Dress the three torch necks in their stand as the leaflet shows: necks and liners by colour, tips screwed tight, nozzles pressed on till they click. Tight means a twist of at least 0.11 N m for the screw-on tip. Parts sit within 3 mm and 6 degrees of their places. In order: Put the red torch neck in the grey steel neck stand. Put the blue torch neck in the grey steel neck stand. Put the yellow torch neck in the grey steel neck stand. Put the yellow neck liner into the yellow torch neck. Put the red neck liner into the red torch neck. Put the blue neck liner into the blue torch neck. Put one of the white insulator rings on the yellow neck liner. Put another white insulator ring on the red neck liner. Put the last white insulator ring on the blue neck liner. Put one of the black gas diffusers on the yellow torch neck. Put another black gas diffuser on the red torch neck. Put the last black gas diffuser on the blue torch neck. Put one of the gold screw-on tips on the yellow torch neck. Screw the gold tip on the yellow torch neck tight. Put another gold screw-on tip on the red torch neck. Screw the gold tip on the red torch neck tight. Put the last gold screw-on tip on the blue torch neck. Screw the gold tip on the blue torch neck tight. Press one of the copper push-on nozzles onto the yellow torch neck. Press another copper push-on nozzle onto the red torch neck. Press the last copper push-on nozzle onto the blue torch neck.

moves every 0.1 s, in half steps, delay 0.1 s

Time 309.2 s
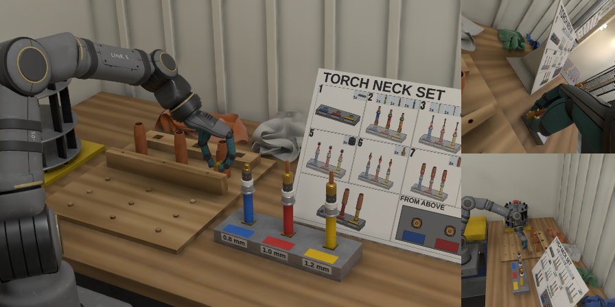C526 R489665586500600500599500487011t513526604i517551605m503549605e417592528

R517472470500384500500m501497499
R516474475500388500500
R514476477500392500500
R515478479499398498500
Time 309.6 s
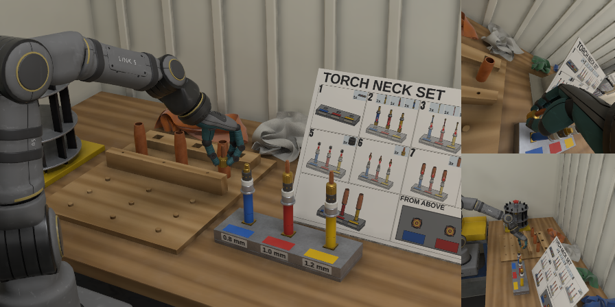C526 R491661582499600500589501545011t513526604i517551605m504549605e423587511

R515478479501402498500
R517478479501402498500
R517478479502398499500
R517476481502392499500
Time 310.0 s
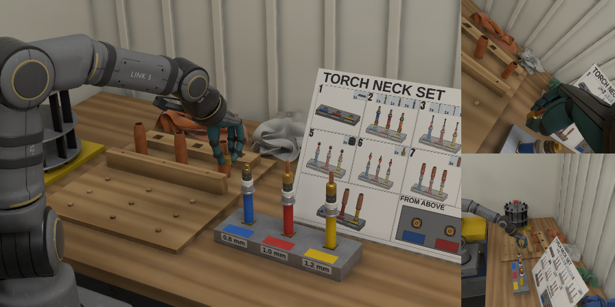C526 R493658578499600498556502583011t513526604i517551605m504549605e425587508

R516474483504386499500
R518472483506382498500
R519472480504380501500
R520474474502380501500
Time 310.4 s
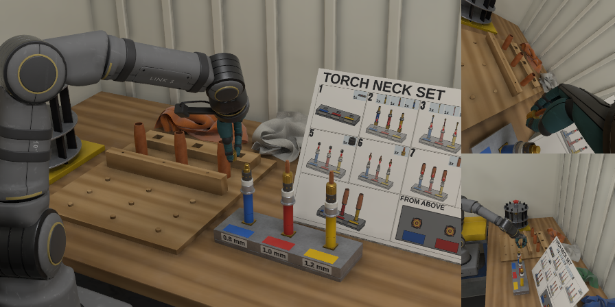C526 R496654575501600499500501600011t513526604i517551605m504549605e430590518

R522472467501380502500
R524474460501382502500e592560564
R527482455501394502500
R526492458499412504500
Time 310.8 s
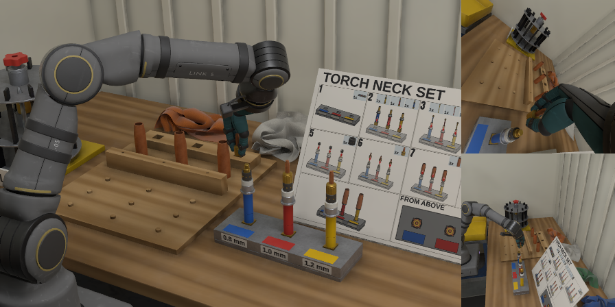C526 R499650571501600500448500586011t513526604i517551605m504549605e439595526

R517500470499442504500
R510502483499468502500
hold
hold
